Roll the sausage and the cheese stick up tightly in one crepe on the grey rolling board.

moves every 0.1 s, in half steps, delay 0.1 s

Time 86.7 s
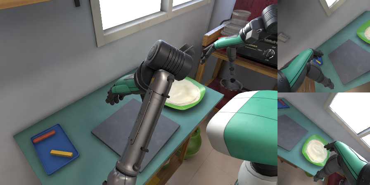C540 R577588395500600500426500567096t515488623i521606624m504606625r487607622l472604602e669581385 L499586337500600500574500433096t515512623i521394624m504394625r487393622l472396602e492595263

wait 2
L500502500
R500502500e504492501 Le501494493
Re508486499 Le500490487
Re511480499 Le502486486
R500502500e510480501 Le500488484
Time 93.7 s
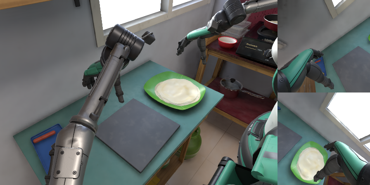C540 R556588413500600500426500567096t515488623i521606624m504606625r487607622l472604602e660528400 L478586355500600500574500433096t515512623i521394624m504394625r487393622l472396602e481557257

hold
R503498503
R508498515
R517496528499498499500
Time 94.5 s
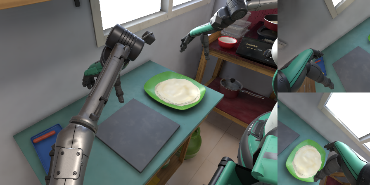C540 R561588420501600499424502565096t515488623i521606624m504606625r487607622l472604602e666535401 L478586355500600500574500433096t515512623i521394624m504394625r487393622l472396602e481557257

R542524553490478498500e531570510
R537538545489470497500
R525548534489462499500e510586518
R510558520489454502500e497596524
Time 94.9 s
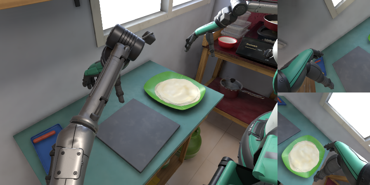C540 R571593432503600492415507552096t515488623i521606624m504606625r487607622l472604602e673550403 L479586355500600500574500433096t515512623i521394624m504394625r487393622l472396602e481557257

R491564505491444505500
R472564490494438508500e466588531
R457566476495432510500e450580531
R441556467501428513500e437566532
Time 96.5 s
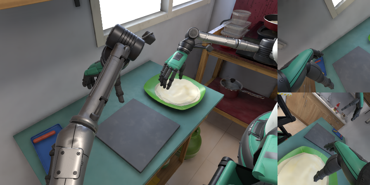C540 R544623416494600494433491426096t515488623i521606624m504606625r487607622l472604602e640585419 L478586355500600500574500433096t515512623i521394624m504394625r487393622l472396602e481557257

R500510500t500505501m500499500r500494500l500496502
R500518500t500515503i500493502m500496500
R499526501t500502501i500494501m500495500l500499501
R499530501t500503500i500491500m500491500r500494500l500496502
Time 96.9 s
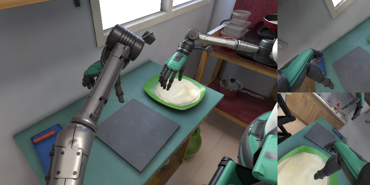C540 R544624416494600494433491426096t515492624i521604625m504605625r488602622l472601604e640586419 L478586355500600500574500433096t515512623i521394624m504394625r487393622l472396602e481557257

R499532501t500506499i500490499m500488500r500489500l500495503
R500534500i500491499m500488500r500488500l501494503
R500534500i500489500m500488500r500488500l501492503
R500532500t500505499i500487500m500488500r500488500l500489503
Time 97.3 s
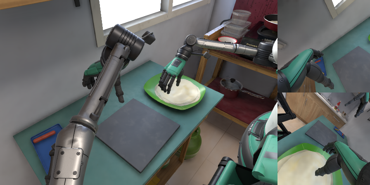C540 R543632416494600494433491426072t515503626i521589625m504591625r488591622l472596607e640588418 L478586355500600500574500433096t515512623i521394624m504394625r487393622l472396602e481557257

R497528500t500509499i500488500m500488500r500488500l500490501
R499520499t500510500i500495500m500493500r500495500l500489500
R501514499t500511500i500496500m500495500r500495500l500491500
R500508500t500503500m500499500
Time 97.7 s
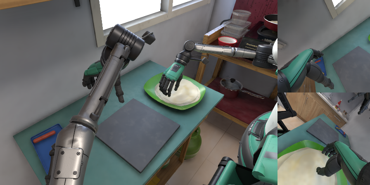C540 R543638416494600493433491426049t515512624i521575625m504576625r488577622l473582609e639590418 L478586355500600500574500433096t515512623i521394624m504394625r487393622l472396602e481557257

R500502500t501512498i500491499m500495499
Rt500502500i500499500m500498500
Rt500505500i500498500m500498500
Rt499499501i500504501m500501501
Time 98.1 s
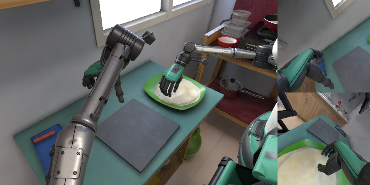C540 R543639416494600494433491426034t516522624i521569625m504572625r488574622l472576609e639591418 L478586355500600500574500433096t515512623i521394624m504394625r487393622l472396602e481557257

R500500500i500502500
R500504500i500502500
R500506500
R501508501
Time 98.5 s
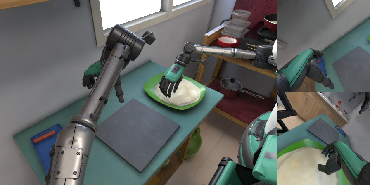C540 R543640416494600494433491426037t515521625i521573625m504573626r488574622l472576609e639591418 L478586355500600500574500433096t515512623i521394624m504394625r487393622l472396602e481557257

R501510501
R501512499
R500512497e501496501
R499510499
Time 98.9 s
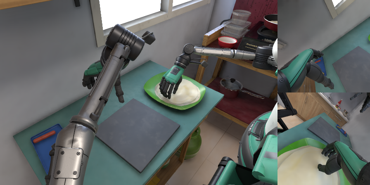C540 R543642416494600494433491426037t515521625i521573625m504573626r488574622l472576609e639592418 L478586355500600500574500433096t515512623i521394624m504394625r487393622l472396602e481557257

R499506501
R500504500
hold
hold
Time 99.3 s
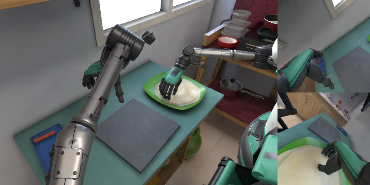C540 R543644416494600494433491426037t515521625i521573625m504573626r488574622l472576609e639591418 L478586355500600500574500433096t515512623i521394624m504394625r487393622l472396602e481557257

R500502500
hold
R500502500
R500504500
Rt501499499
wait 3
R500502500501500499500
R500502500503500497500t500501501i500498500m500497500r500497500l500498500
